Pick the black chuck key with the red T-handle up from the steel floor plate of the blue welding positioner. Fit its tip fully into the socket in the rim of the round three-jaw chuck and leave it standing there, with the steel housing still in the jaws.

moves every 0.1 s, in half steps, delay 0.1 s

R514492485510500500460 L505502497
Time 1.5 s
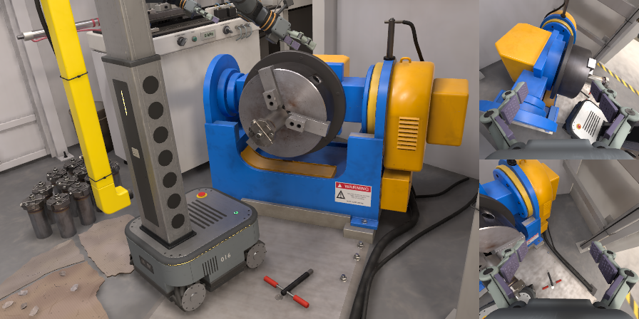C526 R546584617577563511529480406106e490516533 L466578769583548471483472405106e367534724

R514500488514500500460 L499522488499504506500
R515506480518506502460 L494526480498506508500
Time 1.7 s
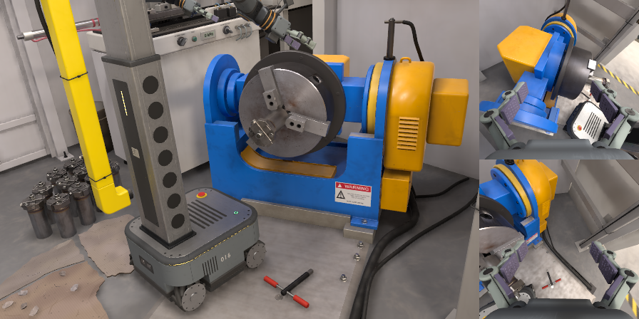C526 R546584618577562513531481407106e491516533 L465579769582549471483472406106e366533724

R515512465523518506500 L484532467500508510500
R514520461528524509460 L476542458501510512500
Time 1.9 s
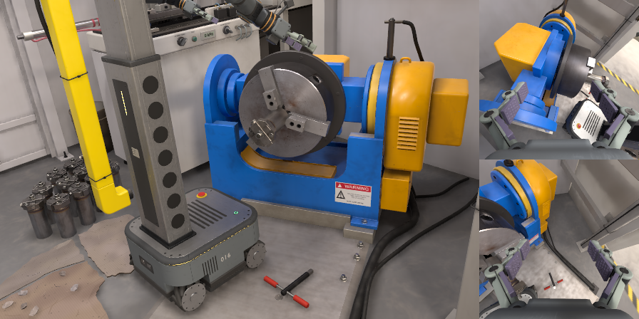C526 R546586616577562512527486405089e489517533 L464582766580551469482471406106e366533724

R513526459533530509463 L469548451501512512500
R511530460534532510500 L462552449502514513500
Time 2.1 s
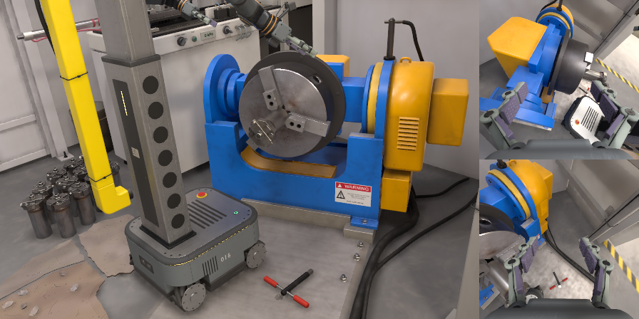C526 R546588614577563511521491403068e489517533 L462584763579552467480471406106e365533723

R507530461536532509500 L458550446500514514500
R505532462533532509500 L457548445500514514500
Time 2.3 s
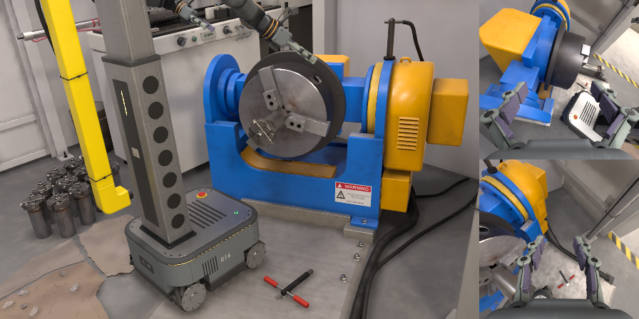C526 R547591611576564508511500401052e487518533 L458589759576555465477471407106e363532722

R503534462533532509500 L457546445499516513500
R503536462533534509500 L457546445499516513500
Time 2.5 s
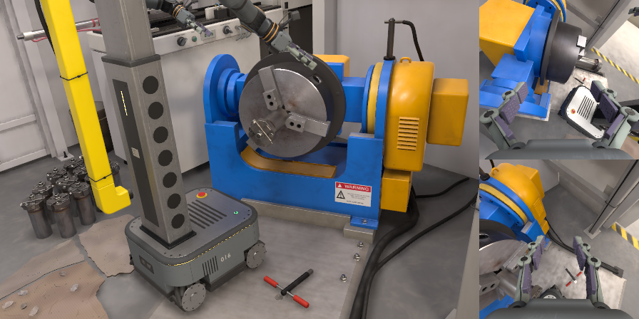C526 R546595608575566506498511401052e485519533 L453593753571558461474470408106e359530720

R499538464533534509500 L458544444498516511500
R496540466530534508500 L457542442498516511500
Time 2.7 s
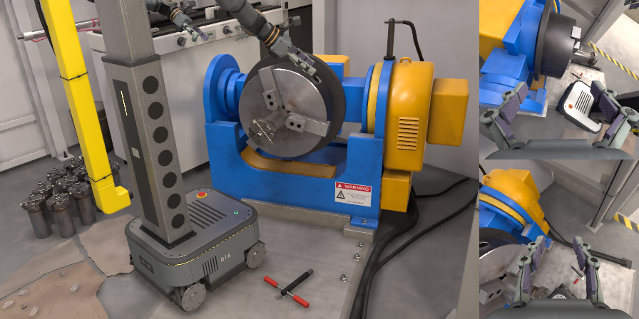C526 R546597605574567505490518402052e485519533 L449596749569560458471470409106e358530719

R492540467530534508500 L455540441498516511500
R490540468530532508500 L452536441498516511500
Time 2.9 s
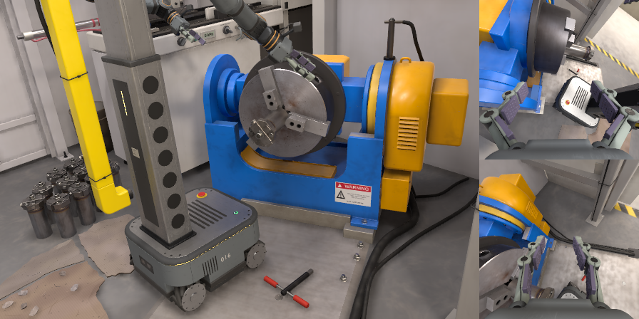C526 R545601602573569502476528407052e481521534 L444600743564561454467468411106e356528717

R488540469530532508500 L453534440496516512500
R488542472530532508500 L453532440496518512500
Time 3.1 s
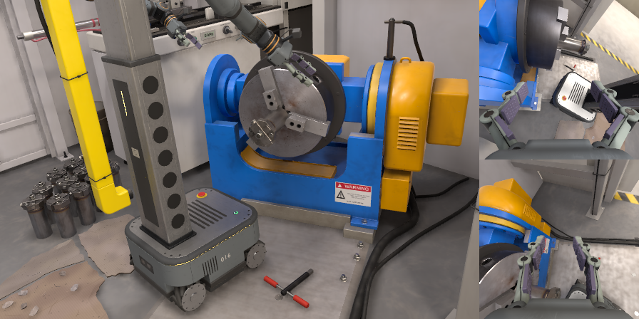C526 R544604600572570501466536413052e480521534 L440602738561563451464467413106e353526717

R485544474530534508500 L453532440496518512500
R484542477527532508500 L451530439495518511500
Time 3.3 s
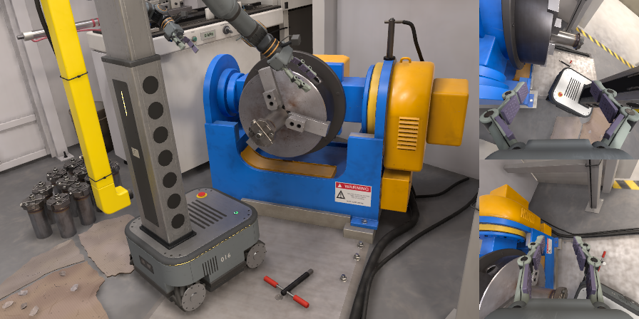C526 R543607598570571500459541419052e479522534 L436604734557564448462465415106e353526716

R482542478527532508500 L451526439495518511500
R482542478527532508500 L451524439495518511500
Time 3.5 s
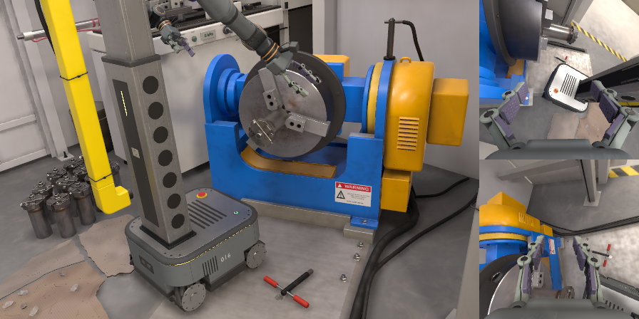C526 R542610596569572499449547428052e477523535 L432606728553564445458463417106e351525715

R481542479529532507500 L454520444496516508500
R480542482529532507500 L460518450496514508500
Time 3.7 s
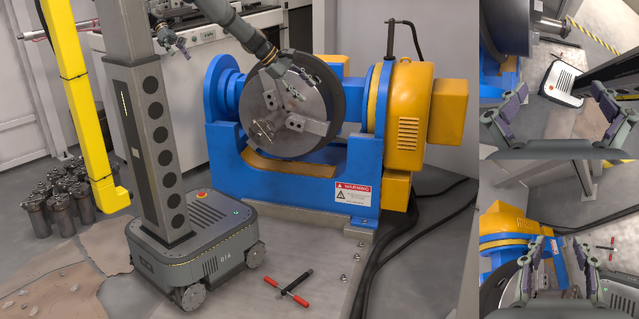C526 R541613594567574498441552438052e475524536 L427608723548565441455461420106e350523714

R479542483529532507500 L470514460497512507500
R480542485529532507500 L478512469497510507500
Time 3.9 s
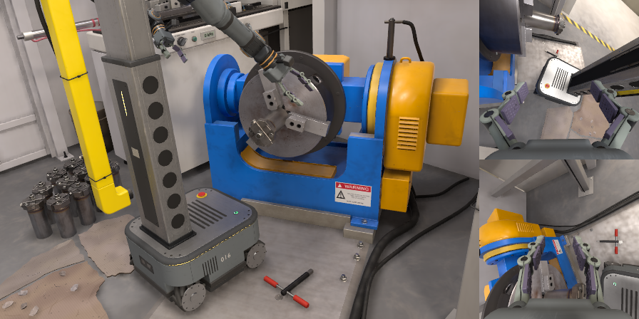C526 R538617592566575497433557452052e472526537 L422609718545565438452459422106e348521713

R478540486529532507500 L489508481
R476540487529532507500 L495506489
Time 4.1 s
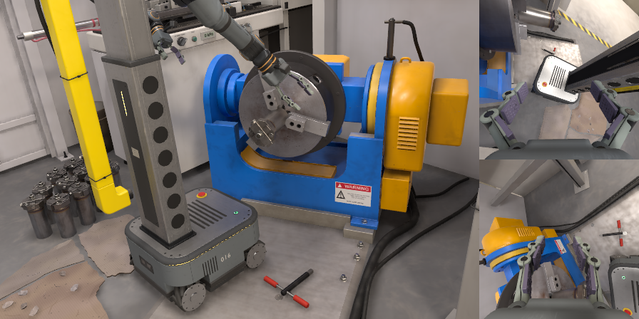C526 R537619591565576497429559462052e471526537 L421610717543565437451459423106e347521713

R475540488528534509500
R475540488528534509500
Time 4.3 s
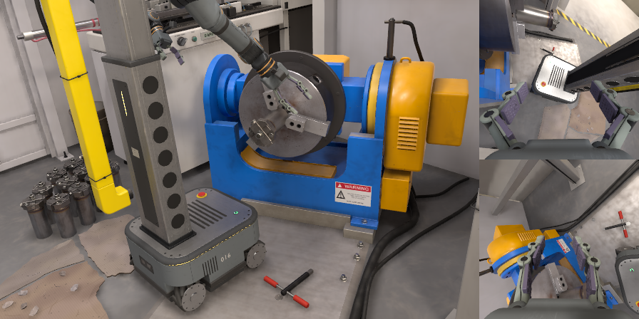C526 R535622590563577497424561475052e469527538 L420610716543565437451458424106e347521713

R474538491527532508500
R474538491529532507500
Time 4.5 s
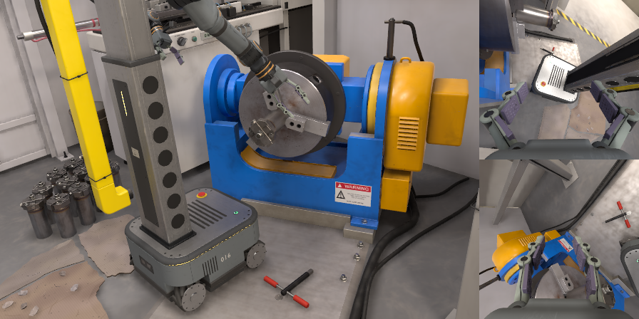C526 R533624589561579497421560489052e468528539 L420610716543565437451458424106e347520713

R473538492529532507500
R472538495529534507500
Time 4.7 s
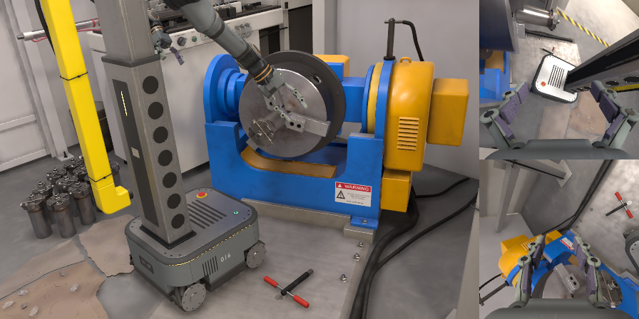C526 R531627588560580498420560503052e466528539 L420610716543565437451458424106e347520713

R471538496527534508500
R472538498527532508500
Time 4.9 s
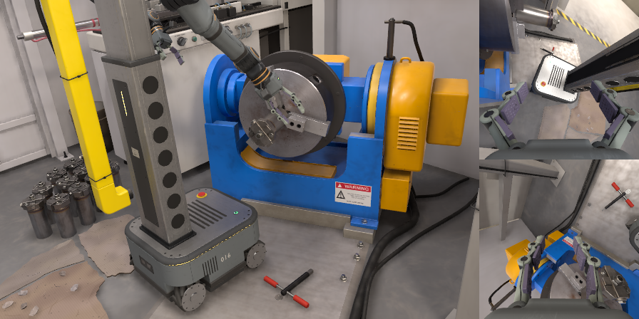C526 R528630587558581498420557517052e464529540 L420610716543565437451458424106e347520713

R470538499528532509500
R470536499528532509500
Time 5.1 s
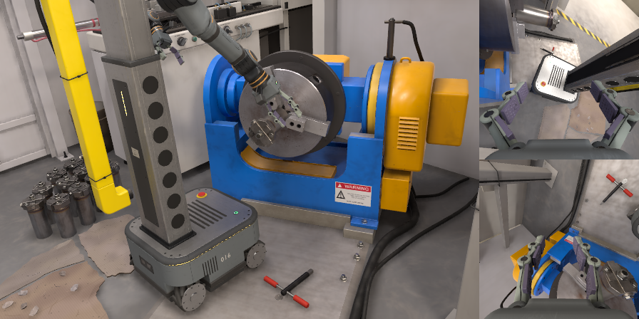C526 R526632587556583499421554530052e463530541 L420610716543565437451458424106e347520713

R468536500528534509500
R470534502527534508500
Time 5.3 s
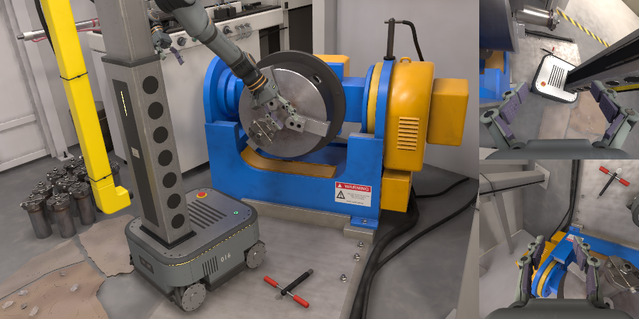C526 R523635587554584501425547546052e461530542 L420610716543565437451458424106e347520713

R468534503527532508500
R469534504528532509500
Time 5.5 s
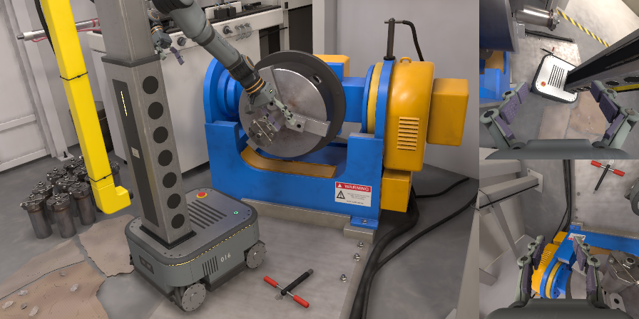C526 R520637587553585502430542558052e459531543 L420610716543565437451458424106e347520713

R469532504526530509500
R475528505523526508500
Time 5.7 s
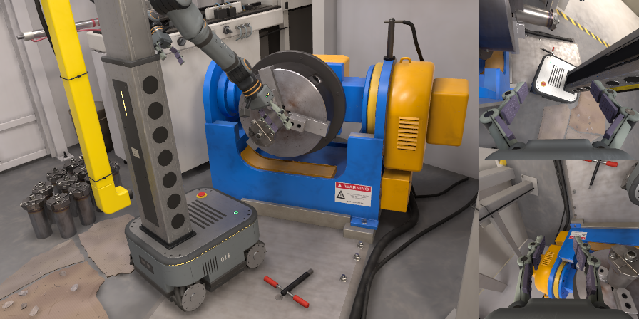C526 R518640587551586504436535568052e458532544 L420610716543565437451458424106e347521713

R477522506517520507500
R483520504513514505500
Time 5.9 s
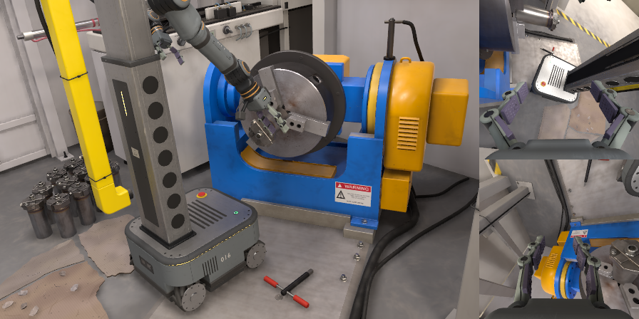C526 R516641587550587506441529575052e457532544 L420610716543565437451458424106e347521713

R488516504508508504500
hold
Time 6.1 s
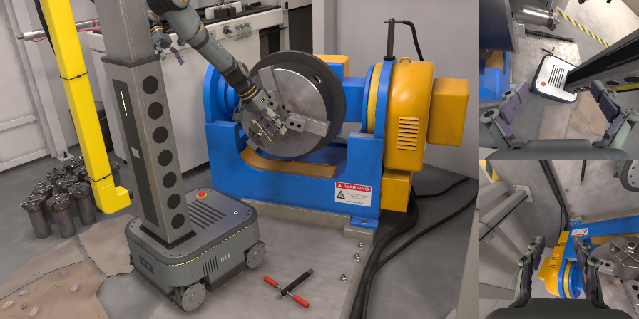C526 R515641587549587506443527578052e456532545 L420610716543565437451458424106e347521713

hold
hold
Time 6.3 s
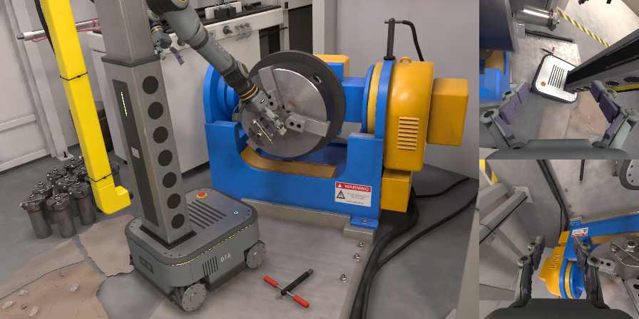C526 R515642588549587506444526578052e456532545 L420610716543565437451458424106e347521713

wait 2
R497512502 L505508497
R495516503 L507510495
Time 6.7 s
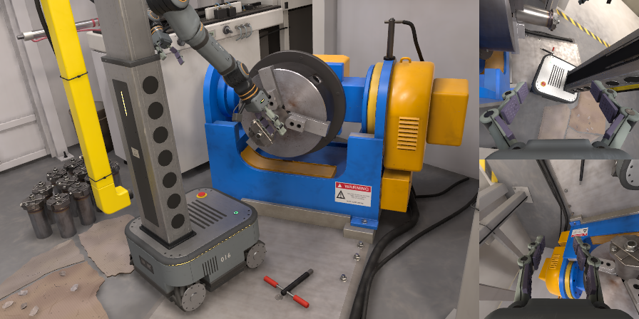C526 R515642587549587506443526578052e456532545 L420610716543565437451458424106e347521713

R496518505
L505508494
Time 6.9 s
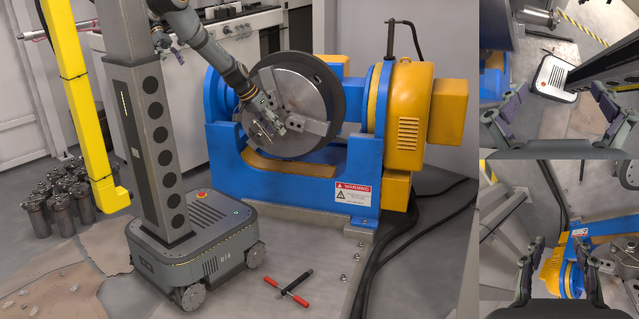C526 R514642588549587506443526578052e456533545 L421610716543565437451458424106e348522712

hold
hold
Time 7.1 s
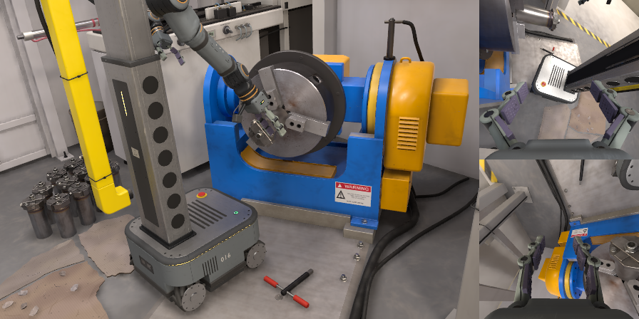C526 R515643588549587506443526578052e456533546 L421610716543565437451458424106e348522712

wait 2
R497514502 L502510496
R497522502e445506519 L502518496e507514510
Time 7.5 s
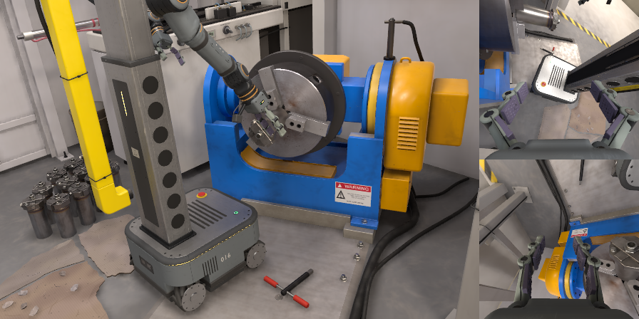C526 R514643588549587506443526578052e456533546 L421610716543565437451458424106e348522712

R497534502e445518519 L503528498e507526510
R497544502e447528518 L503540498e506534515
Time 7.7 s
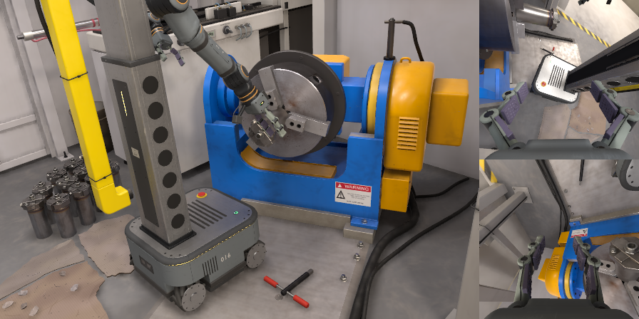C526 R514644588549587506443526578052e456533546 L421612716543565437451458424106e348523711

R497552502e447536518 L503548498e506544513
R498560504e448544519 L502558496e507556507
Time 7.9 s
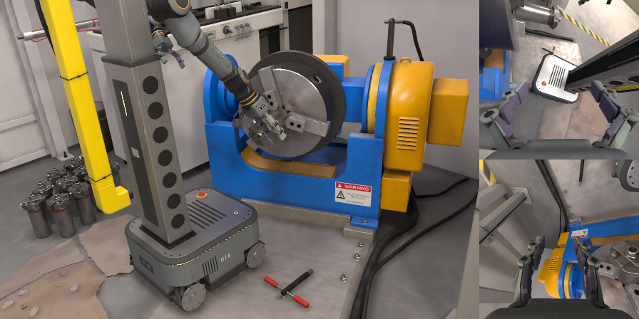C526 R514648588549587506443526578052e456538546 L421616716543565437451458424106e348528712

R498568504e448550524 L504564495e510566500
R498568504e448550524 L504564495e510566500
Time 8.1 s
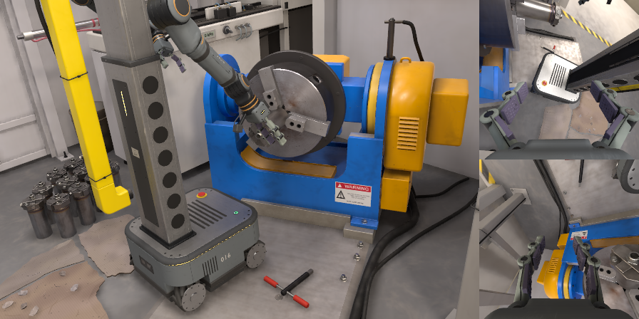C526 R514652588549587506443526578052e456541546 L421620716543565437451458424106e348530711

R497566502e449548521 L504562495e509562503
R497562502e449544518 L503556498e507554510
